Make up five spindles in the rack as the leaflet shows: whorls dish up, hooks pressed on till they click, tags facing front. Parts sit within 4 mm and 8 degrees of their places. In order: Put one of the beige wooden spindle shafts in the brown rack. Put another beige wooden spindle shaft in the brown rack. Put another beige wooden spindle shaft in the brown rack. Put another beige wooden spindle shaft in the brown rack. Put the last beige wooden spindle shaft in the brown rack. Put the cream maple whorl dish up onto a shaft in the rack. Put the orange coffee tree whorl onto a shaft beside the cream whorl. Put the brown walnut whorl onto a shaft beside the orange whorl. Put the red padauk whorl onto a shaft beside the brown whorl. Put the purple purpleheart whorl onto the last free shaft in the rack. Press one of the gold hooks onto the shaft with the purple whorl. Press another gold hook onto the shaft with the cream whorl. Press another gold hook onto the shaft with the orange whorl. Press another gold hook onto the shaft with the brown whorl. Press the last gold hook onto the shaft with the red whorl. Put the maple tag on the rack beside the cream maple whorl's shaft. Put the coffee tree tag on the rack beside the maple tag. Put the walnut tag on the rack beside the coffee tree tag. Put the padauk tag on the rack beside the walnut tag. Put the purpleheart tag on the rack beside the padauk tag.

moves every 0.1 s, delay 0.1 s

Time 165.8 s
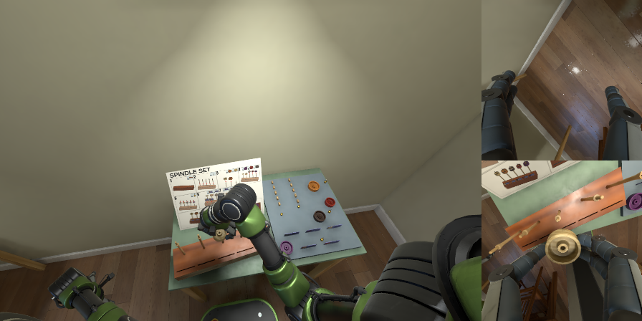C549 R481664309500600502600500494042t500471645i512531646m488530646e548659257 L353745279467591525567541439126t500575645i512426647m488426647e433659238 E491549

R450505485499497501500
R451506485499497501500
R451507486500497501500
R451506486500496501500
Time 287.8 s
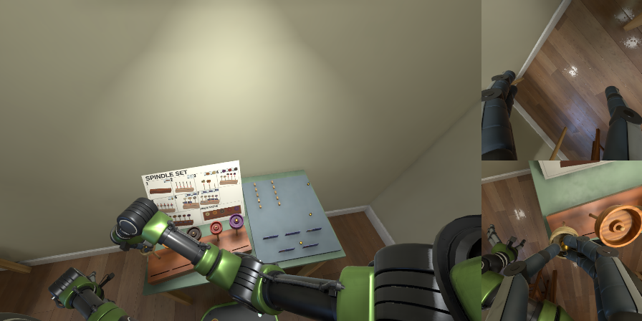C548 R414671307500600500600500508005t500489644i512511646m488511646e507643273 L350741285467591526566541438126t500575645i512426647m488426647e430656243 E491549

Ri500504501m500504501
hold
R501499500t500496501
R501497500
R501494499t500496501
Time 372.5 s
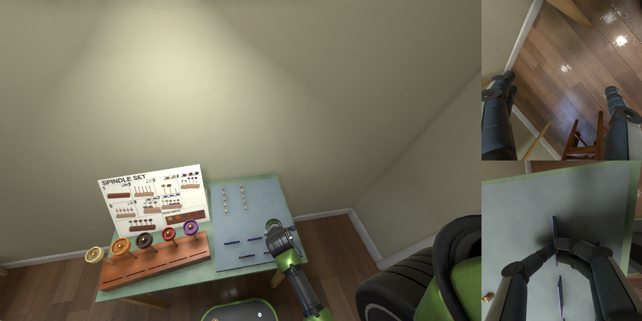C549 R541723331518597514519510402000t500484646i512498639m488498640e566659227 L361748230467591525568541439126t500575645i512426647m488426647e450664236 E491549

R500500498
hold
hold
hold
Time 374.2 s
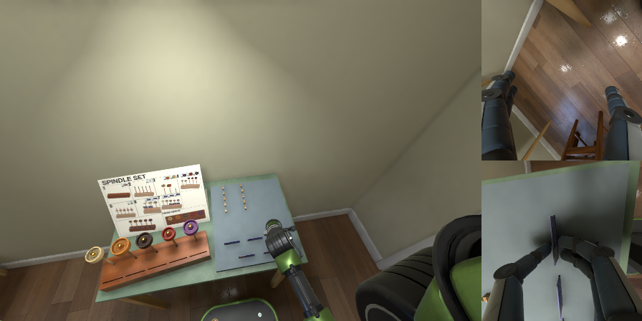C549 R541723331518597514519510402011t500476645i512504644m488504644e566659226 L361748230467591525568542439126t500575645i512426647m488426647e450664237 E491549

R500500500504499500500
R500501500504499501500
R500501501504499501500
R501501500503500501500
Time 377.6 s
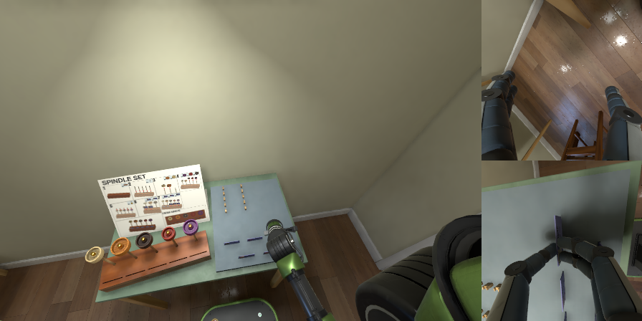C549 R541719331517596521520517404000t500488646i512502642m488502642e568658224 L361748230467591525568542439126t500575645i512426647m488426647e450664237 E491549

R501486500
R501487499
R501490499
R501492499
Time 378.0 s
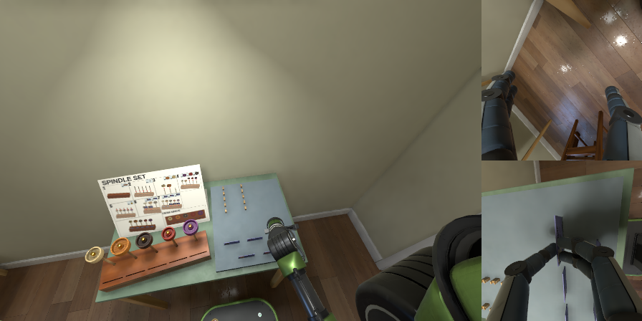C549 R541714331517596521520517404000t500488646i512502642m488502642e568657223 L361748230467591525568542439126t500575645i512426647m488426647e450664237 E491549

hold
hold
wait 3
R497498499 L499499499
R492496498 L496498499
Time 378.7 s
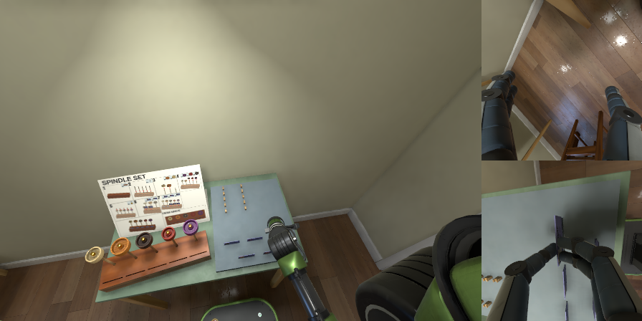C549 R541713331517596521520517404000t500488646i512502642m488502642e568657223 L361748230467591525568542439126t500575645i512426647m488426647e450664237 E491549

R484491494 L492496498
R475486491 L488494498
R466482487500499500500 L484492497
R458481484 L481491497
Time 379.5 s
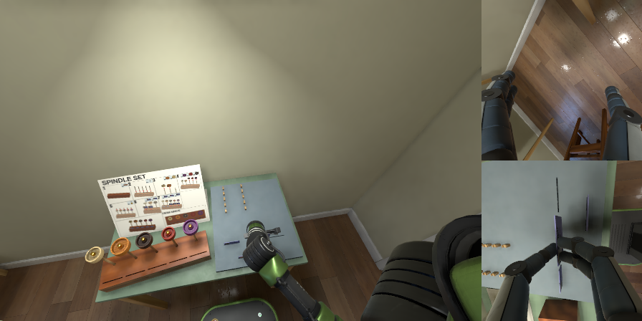C549 R518704322517596522522518404000t500488646i512502642m488502642e576659233 L350743228467591525568542439126t500575645i512426647m488426647e441664236 E491549

R443499475500497500500 L468485495
R443500475 L467485494
R444500475499497501500 L466485495
R444499475499497501500 L466485495
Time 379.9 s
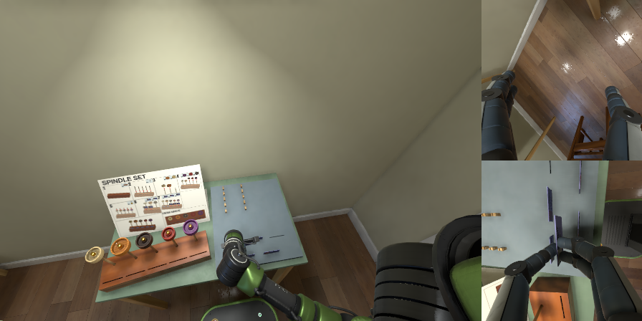C549 R499704314516596523525519405000t500488646i512502642m488502642e572662245 L339738227467591525568541439126t500575645i512426647m488426647e431662234 E491549

R446499476500497501500 L467484495
R446500477500497500500 L469484495
R446501478500497500500 L471484494
R444502480 L473485494
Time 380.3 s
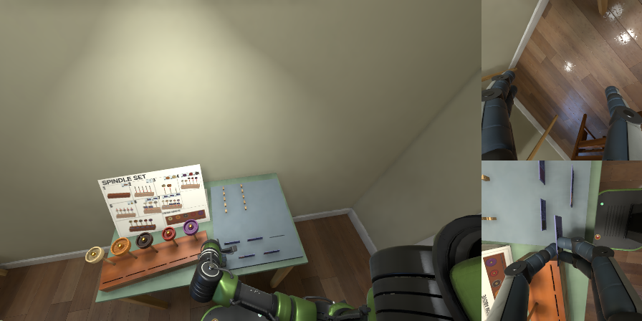C549 R480704306515596524528519406000t500488646i512502642m488502642e561663252 L328733225467591525568541439126t500575645i512426647m488426647e420660233 E491549

R444503481500498500500 L475487495
R443503481500498500500 L477488496
R444503482 L481490497
R444503483500498500500 L484491497
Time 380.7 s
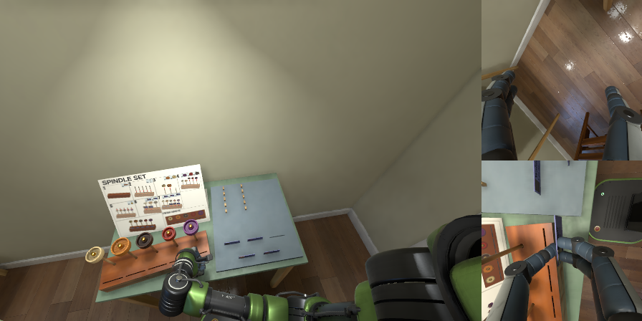C549 R461705299516596525531519407000t500488646i512502642m488502642e545663256 L319729223467591525568541439126t500575645i512426647m488426647e411657231 E491549

R444503484 L489493498
R446503486500498500500 L492494499
R452502488
R460502491
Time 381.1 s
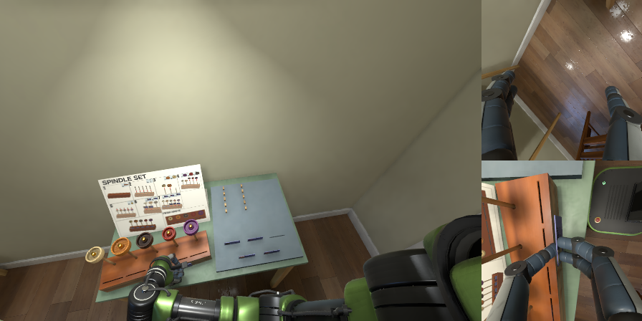C549 R441706294516595525532519407000t500488646i512502642m488502642e527659257 L315727223467591525568541439126t500575645i512426647m488426647e407655231 E491549

R472501493500499500500
R483501495
R492500496
hold
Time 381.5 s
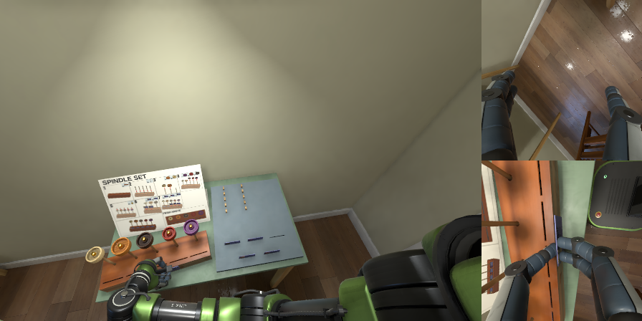C549 R432707291516595525533519408000t500488646i512502642m488502642e516655256 L315727223467591525568541439126t500575645i512426647m488426647e407655231 E491549

hold
L501499499
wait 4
L501498499
hold
hold
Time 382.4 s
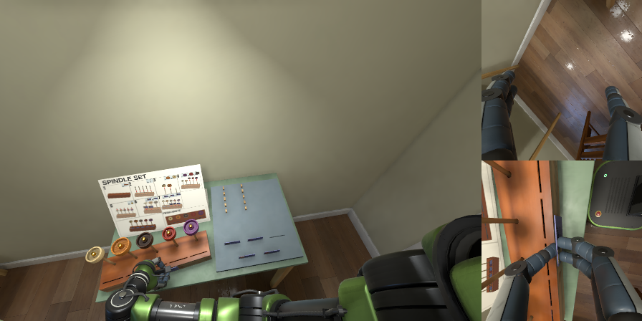C549 R431707291516595525533519408000t500488646i512502642m488502642e515654256 L315727223467591525568541439126t500575645i512426647m488426647e407654231 E491549

hold
B500501500
B500506500
B500515500
L500500499 B500526500
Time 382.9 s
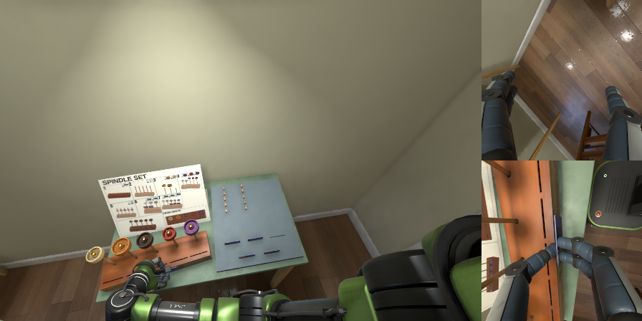C549 R431707291516595525533519408000t500488646i512502642m488502642e514654256 L314727222467591525568542439126t500575645i512426647m488426647e406654231 E491549

B500536500
B501544500
B501550500
B501554500
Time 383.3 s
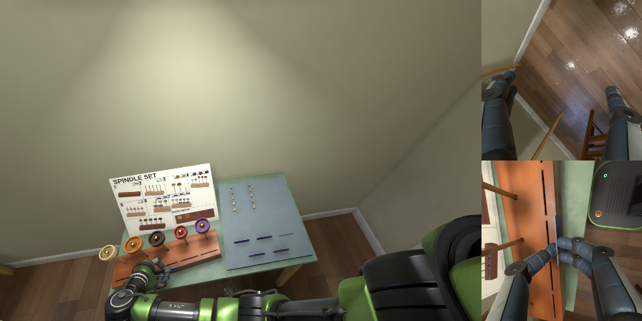C548 R425702291516595525533519407000t500488646i512502642m488502642e508649255 L308722223467591525567542439126t500575645i512426647m488426647e400650231 E491549

B500556500
B500555500
B500551500
B501546500
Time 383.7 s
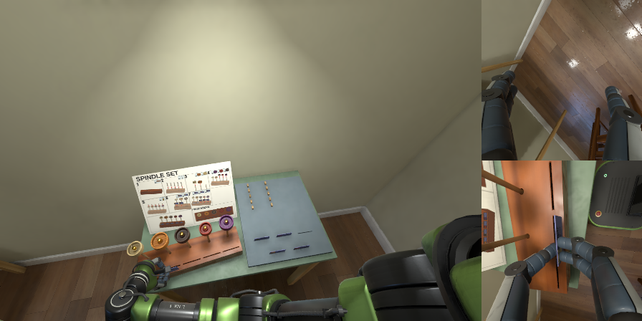C549 R424705287516595525533519407000t500488646i512502642m488502642e507652252 L307724220467591525567541439126t500575645i512426647m488426647e399652227 E491549

B501539500
B500530500
B500519499
hold
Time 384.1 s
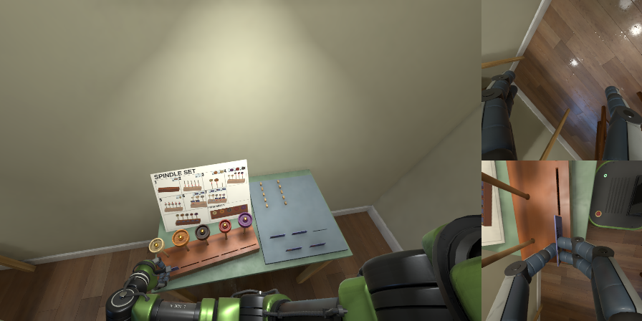C548 R428701291516595525533519407000t500488646i512502642m488502642e512649256 L311722223467591525568541439126t500575645i512426647m488426647e404649231 E491549

hold
L503497500
hold
hold
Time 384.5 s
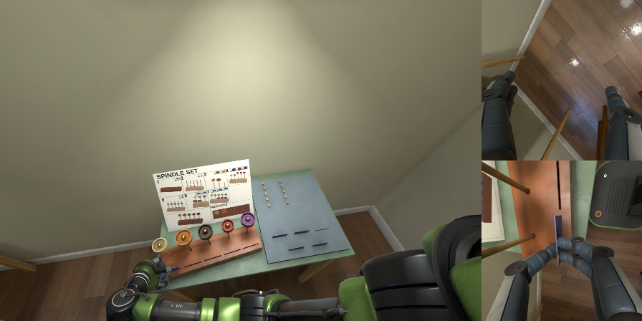C548 R432705291516595525531519407000t500488646i512502642m488502642e515653254 L314725224467591526567542438126t500575645i512426647m488426647e406653231 E491549

hold
hold
hold
hold
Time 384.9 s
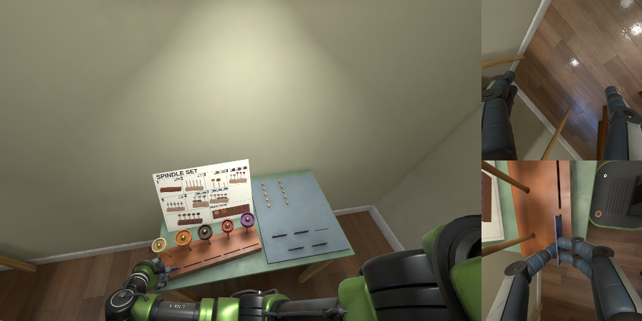C548 R431705290516595525532519407000t500488646i512502642m488502642e514652254 L313725224467591526567541438126t500575645i512426647m488426647e405653231 E491549

hold
R501500500
R501502500
R501503501
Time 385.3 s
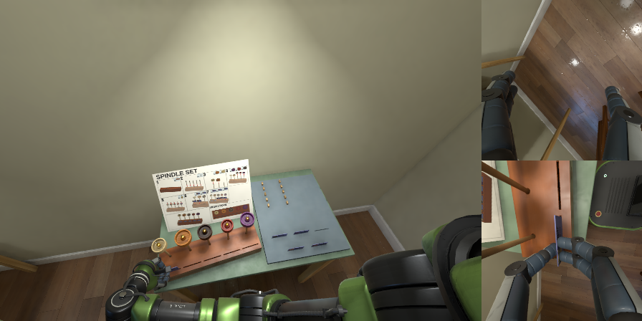C548 R431705290516595525532519407000t500488646i512502642m488502642e513653254 L313725224467591526567541438126t500575645i512426647m488426647e405653231 E491549

R502504501501500501500
R502504501
hold
R502501500
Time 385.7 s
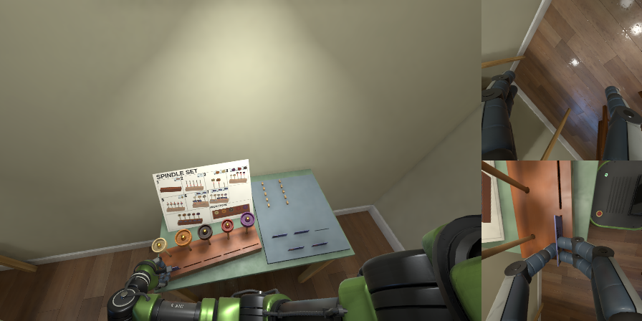C548 R431707291516595526531520407000t500488646i512502642m488502642e514653254 L313725224467591526567541438126t500575645i512426647m488426647e405653231 E491549

hold
R502500500
hold
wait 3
R502499500
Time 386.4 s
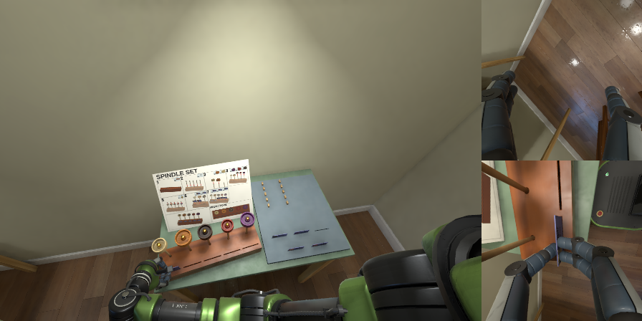C548 R431707291516595526531520407000t500488646i512502642m488502642e514653254 L313725224467591526567541438126t500575645i512426647m488426647e405653231 E491549

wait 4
R501500499
R500500499
R500501500
R500501500
hold
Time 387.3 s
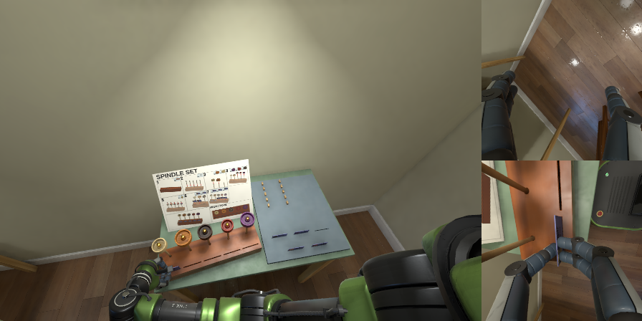C548 R431707291516595526531520407000t500488646i512502642m488502642e514653254 L313725224467591526567541438126t500575645i512426647m488426647e405653231 E491549

R501501499
R501501499
R501502499
R501502500
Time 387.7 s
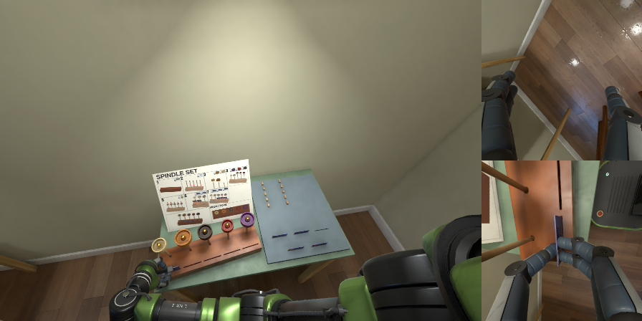C548 R431708291516595526531520407000t500488646i512502642m488502642e514653254 L313725224467591526567541438126t500575645i512426647m488426647e405653231 E491549

R501502500
R501502500
hold
R501502499
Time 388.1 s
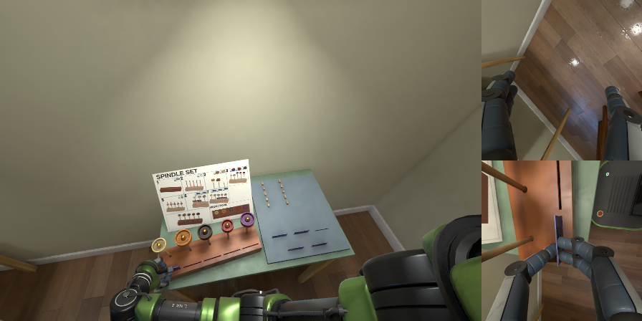C548 R431709291516595526531520407000t500488646i512502642m488502642e514653254 L313725224467591526567541438126t500575645i512426647m488426647e405653231 E491549

R501502499
R501502499
R501502500
R501502500
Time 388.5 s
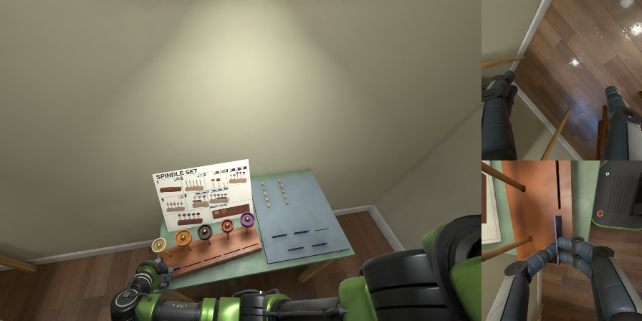C548 R431710291516595526531520407000t500488646i512502642m488502642e514653254 L313725224467591526567541438126t500575645i512426647m488426647e405653231 E491549

R501503500
R501502499
R501502499
R501499499t500501500i500499500m500498500
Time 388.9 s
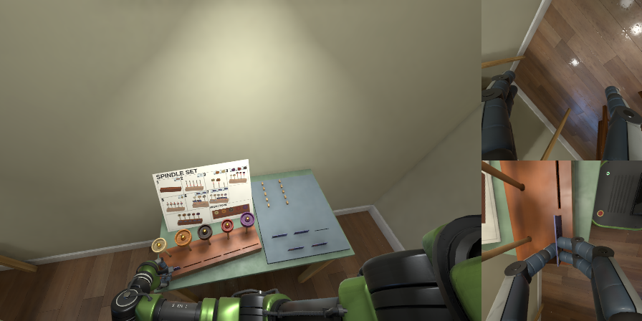C548 R431711291516595526531520407000t500488646i512502642m488502642e514653254 L313725224467591526567541438126t500575645i512426647m488426647e405653231 E491549

Rt500502500i500498499m500497500
Rt500503499i500497499
Rt500506499i500496499
Rt500508497m500496499
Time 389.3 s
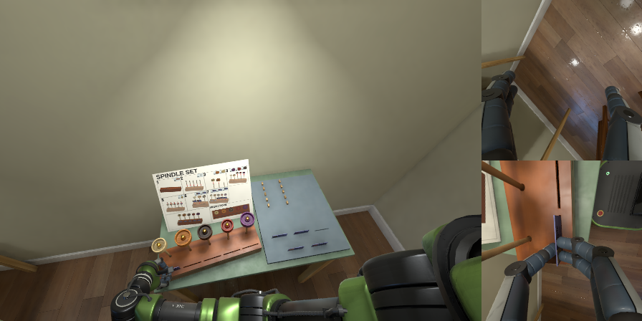C548 R431710291516595526531520407000t500487646i512502642m488502642e514653254 L313725224467591526567541438126t500575645i512426647m488426647e405653231 E491549

hold
Rt500497499i500500501m500500501
Ri500501501m500501501
Rt500497499i500502502m500502502
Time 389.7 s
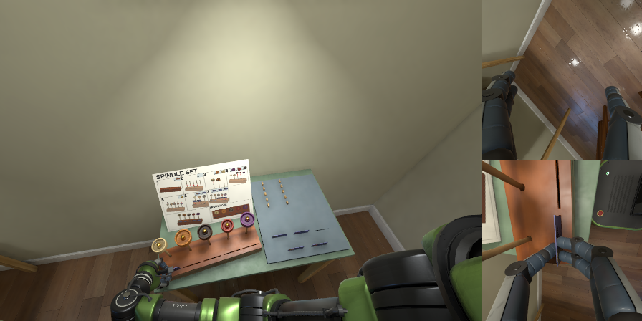C548 R431710291516595526531520407000t500487646i512501643m488502643e514653254 L313725224467591526567541438126t500575645i512426647m488426647e405653231 E491549

Rt500497499i500503502m500503502
Rt500497499i500501500m500503501
Rt500495500m500501499
Rt500494500m500500499
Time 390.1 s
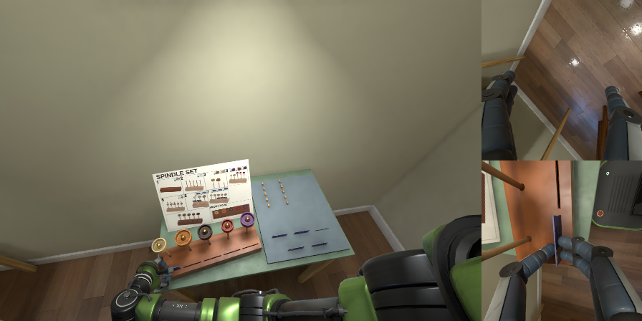C548 R431711291516595526531520407004t500483645i512504645m488504645e514653254 L313725224467591526567541438126t500575645i512426647m488426647e405653231 E491549

Rt500494501i500501500
hold
hold
R501498499
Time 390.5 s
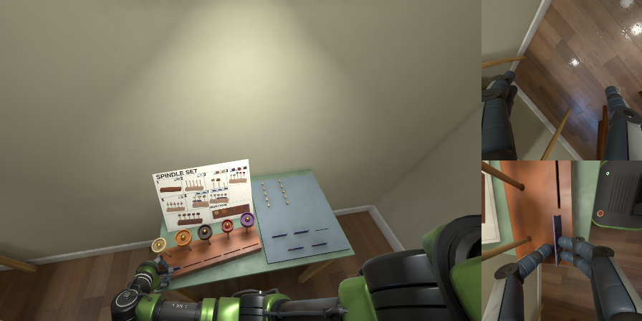C548 R431710291516595526531520407011t500476646i512504644m488504644e514653254 L313725224467591526567541438126t500575645i512426647m488426647e405653231 E491549

R501496499
R501493499501500501500t500500499
R502491499503500501500
R502489498504500501500
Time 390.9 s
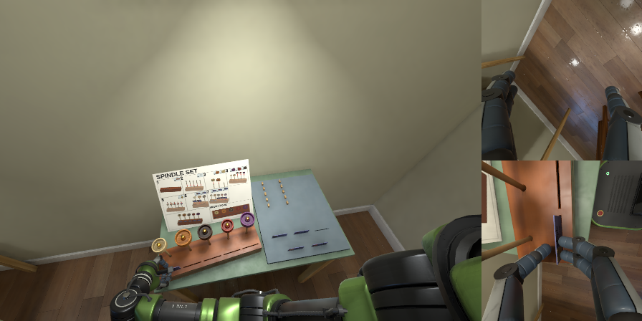C548 R431709291515595526531521407011t500476645i512504644m488504644e514653254 L313725224467591526567541438126t500575645i512426647m488426647e405653231 E491549

R502488498505500501500
R503488496504500501500
R505489494504500501500
R509491491
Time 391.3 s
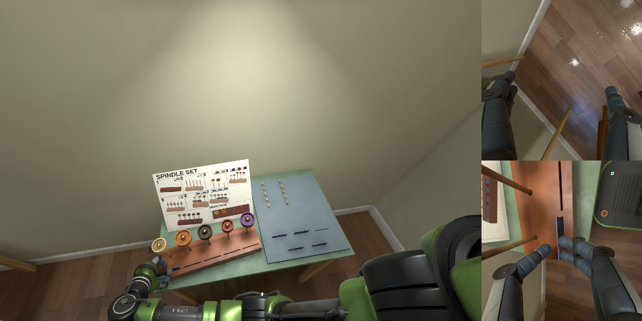C548 R432705291514594531531526408011t500476645i512504644m488504644e515653253 L313725224467591526567541438126t500575645i512426647m488426647e405653231 E491549

R512493488
R516495491
R519496495499500501500
R528498500498500501500
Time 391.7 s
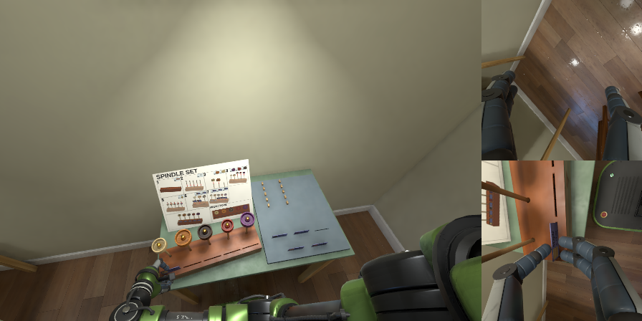C548 R435703287514594533531527409011t500476645i512504644m488504644e519655252 L313725224467591526567541438126t500575645i512426647m488426647e405653231 E491549

R539499503498500501500
R551499504497500501500
R559499505497500502500
R562500508498501501500
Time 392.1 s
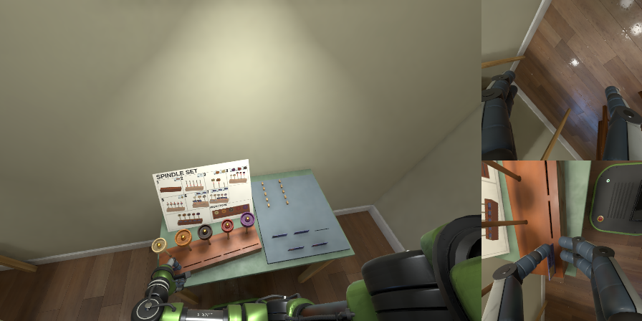C548 R449703288512595530531525408011t500476645i512504644m488504644e531659252 L313725224467591526567541438126t500575645i512426647m488426647e405653231 E491549

R563500512498502501500
R561501515
R561501517499503500500
R561502517499503500500
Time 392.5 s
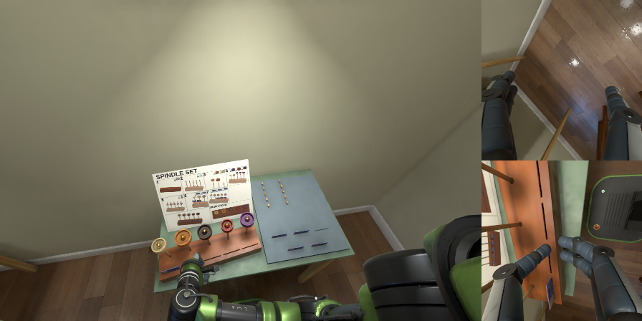C548 R469703292511596527529523407011t500476645i512504644m488504644e551662251 L313725224467591526567541438126t500575645i512426647m488426647e405653231 E491549

R562501517499503500500
R563501517499503501500
R563500516
R562501516499503501500
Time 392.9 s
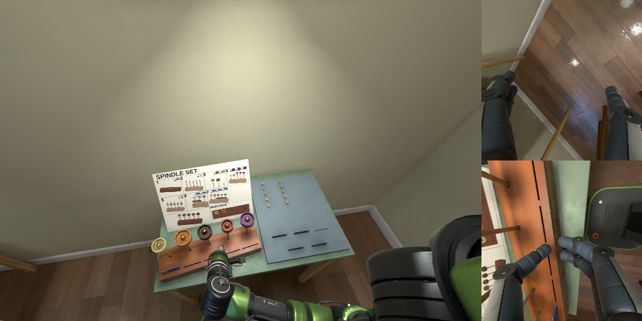C548 R490703298511596525525522406011t500476645i512504644m488504644e570661248 L313725224467591526567541438126t500575645i512426647m488426647e405653231 E491549

R561502516
R561505516500503500500
R561508516500503500500
R561511516500504501500
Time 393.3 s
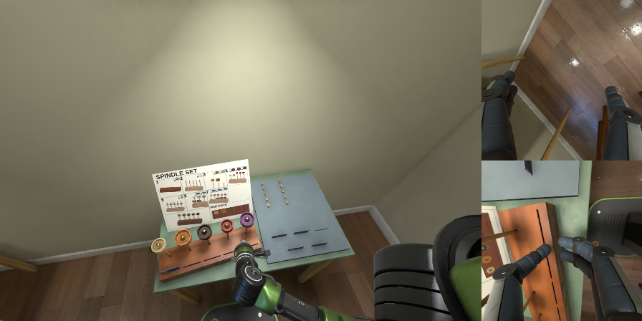C548 R511704303511597524522521405011t500476645i512504644m488504644e585656237 L313725224467591526567541438126t500575645i512426647m488426647e404653231 E491549

R561512517500504501500
R556513516500503501500
R549511514500503501500
R536509511
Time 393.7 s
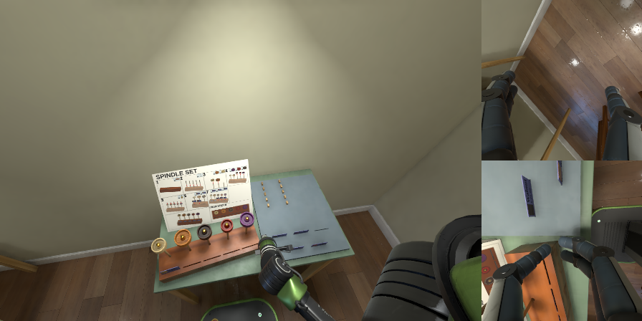C548 R531709309511597522518520404011t500476645i512504644m488504644e587650219 L313725224467591526567542438126t500575645i512426647m488426647e404653231 E491549

R525505507
R513503504
hold
hold
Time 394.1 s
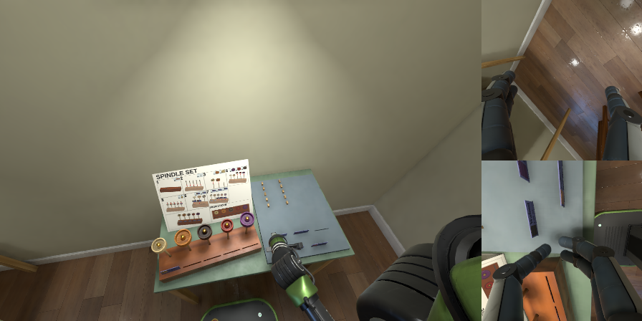C548 R539710311510597522517520404011t500476645i512504644m488504644e579648209 L313725224467591526567541438126t500575645i512426647m488426647e404653231 E491549

hold
R501500500
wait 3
R501501501
hold
hold
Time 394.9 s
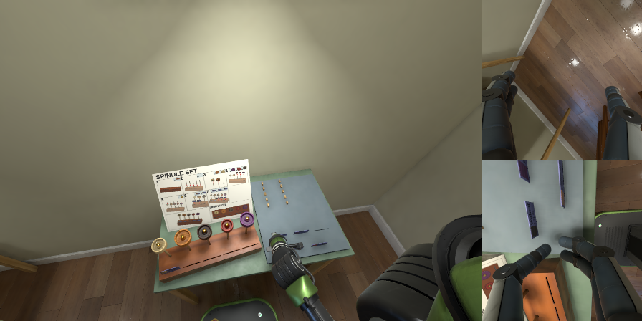C548 R539711312510597522517520404011t500476645i512504644m488504644e579648208 L313725224467591526567541438126t500575645i512426647m488426647e404653231 E491549

hold
B500499500
B500490500
B500475500
B500460500
